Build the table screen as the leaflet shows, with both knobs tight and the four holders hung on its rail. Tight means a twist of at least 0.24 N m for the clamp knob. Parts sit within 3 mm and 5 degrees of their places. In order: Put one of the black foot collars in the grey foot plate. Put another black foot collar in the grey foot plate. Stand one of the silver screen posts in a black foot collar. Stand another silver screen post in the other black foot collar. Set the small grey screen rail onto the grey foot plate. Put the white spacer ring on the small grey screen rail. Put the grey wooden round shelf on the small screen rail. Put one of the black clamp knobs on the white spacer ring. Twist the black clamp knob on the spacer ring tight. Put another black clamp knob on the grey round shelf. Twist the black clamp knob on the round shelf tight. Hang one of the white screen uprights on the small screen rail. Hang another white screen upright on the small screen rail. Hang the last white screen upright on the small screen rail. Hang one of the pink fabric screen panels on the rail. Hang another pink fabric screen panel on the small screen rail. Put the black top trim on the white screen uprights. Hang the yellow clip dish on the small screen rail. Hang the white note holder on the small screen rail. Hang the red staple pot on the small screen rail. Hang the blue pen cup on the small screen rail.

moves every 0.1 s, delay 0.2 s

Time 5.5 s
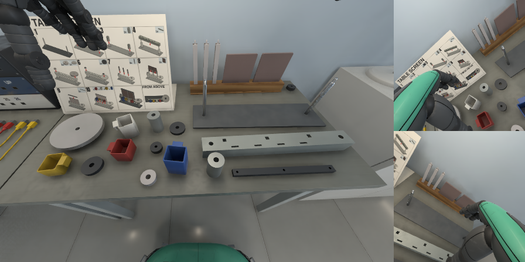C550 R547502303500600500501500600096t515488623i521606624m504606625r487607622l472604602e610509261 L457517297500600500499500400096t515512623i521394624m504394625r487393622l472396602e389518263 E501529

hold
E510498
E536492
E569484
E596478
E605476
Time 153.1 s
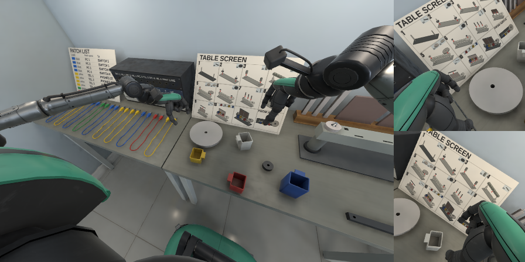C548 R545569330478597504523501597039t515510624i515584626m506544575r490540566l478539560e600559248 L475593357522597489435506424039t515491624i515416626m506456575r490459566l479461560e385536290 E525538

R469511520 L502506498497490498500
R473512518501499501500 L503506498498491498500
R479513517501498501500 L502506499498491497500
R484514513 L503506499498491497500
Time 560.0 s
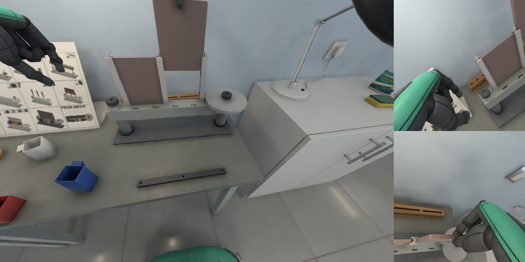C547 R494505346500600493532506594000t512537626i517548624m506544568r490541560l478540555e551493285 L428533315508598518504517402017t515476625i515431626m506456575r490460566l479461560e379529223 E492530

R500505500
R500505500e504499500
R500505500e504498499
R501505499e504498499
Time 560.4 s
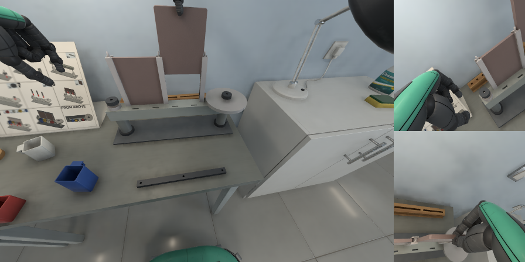C547 R494508347500600493532506594000t512537626i517548624m506544568r490541560l478540555e552494286 L428533315508598518504517402017t515476625i515431626m506456575r490460566l479461560e379529223 E492530

R501506499e504500500
R500505500e503500500
R500505500
R501506499
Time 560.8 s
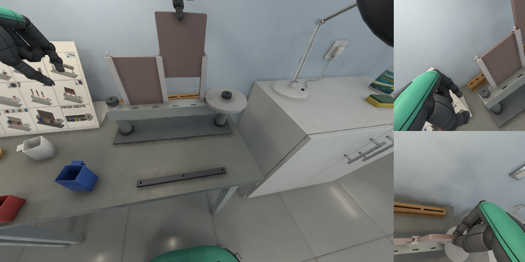C547 R494510347500600493532506594000t512537626i517548624m506544568r490541560l478540555e554494286 L428533315508598518504517402017t515476625i515431626m506456575r490460566l479461560e379529223 E492530

R501505500
R500505500
R500506500
R500506499
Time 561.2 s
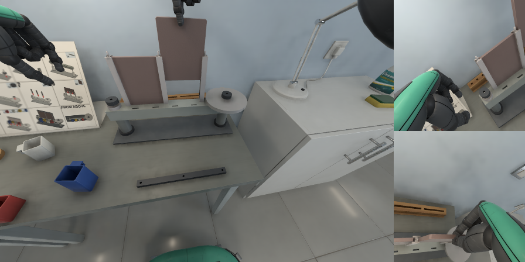C547 R494512347500600493532506594000t512537626i517548624m506544568r490541560l478540555e555494286 L428533315508598518504517402017t515476625i515431626m506456575r490460566l479461560e379529223 E492530

R500505499
R500505500
R500505500
R500506499
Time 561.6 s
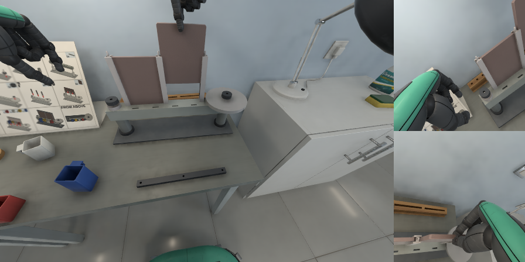C547 R494515346500600493532506594000t512537626i517548624m506544568r490541560l478540555e556496287 L428533315508598518504517402017t515476625i515431626m506456575r490460566l479461560e379529223 E492530

R500505499
R500505500
R500505500
R500506500
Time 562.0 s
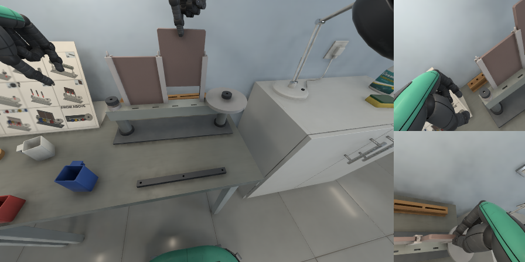C547 R494518346500600493532507594000t512537626i517548624m506544568r490541560l478540555e557497288 L428533315508598518504517402017t515476625i515431626m506456575r490460566l479461560e379529223 E492530

R500505499
R500505500
R500505500
R500505500
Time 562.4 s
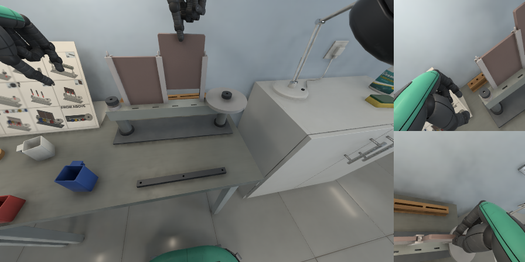C547 R494520346500600493532507594000t512537626i517548624m506544568r490541560l478540555e558498288 L428533315508598518504517402017t515476625i515431626m506456575r490460566l479461560e379529223 E492530

R500505499
R501505499
R501506499
R500506499
